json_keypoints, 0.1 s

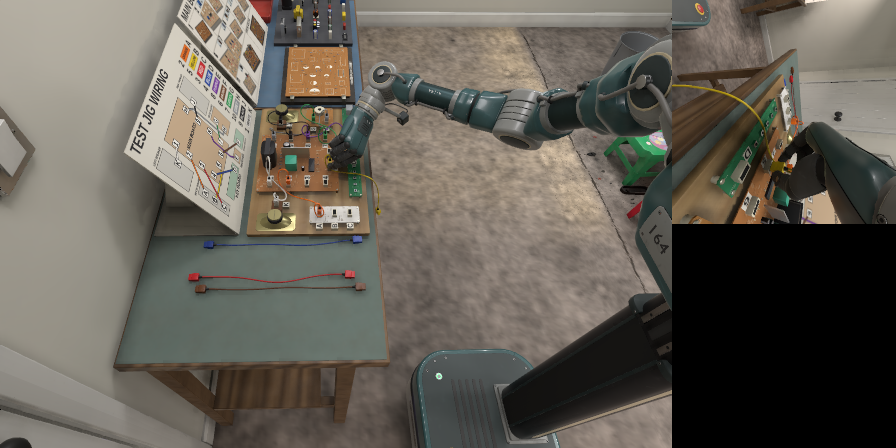R 461 -482 831, 71 4 -70, -1 100 4, 3, tips 15 34 124, 16 59 125, 7 45 63, -10 43 56, -22 42 51. Base. Camera 478 207 1550, -3 -57 -82, -100 3 1
{"arm": {"points": [375.1, -486.5, 914.9, 460.7, -493.7, 830.3, 460.3, -470.4, 831.2], "thumb": [14.9, 33.7, 123.8], "index": [15.6, 59.1, 125.5], "middle": [6.9, 44.9, 62.8], "ring": [-10.0, 43.4, 56.2], "little": [-22.0, 42.0, 50.9]}, "base": [0.0, 0.0, 0.000]}

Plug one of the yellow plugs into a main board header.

{"arm": {"points": [375.3, -487.4, 913.4, 460.8, -492.9, 828.8, 460.5, -473.0, 829.6], "thumb": [16.4, 47.9, 119.0], "index": [17.8, 45.0, 120.4], "middle": [6.9, 45.0, 62.7], "ring": [-10.3, 42.8, 56.0], "little": [-21.4, 41.6, 50.7]}}
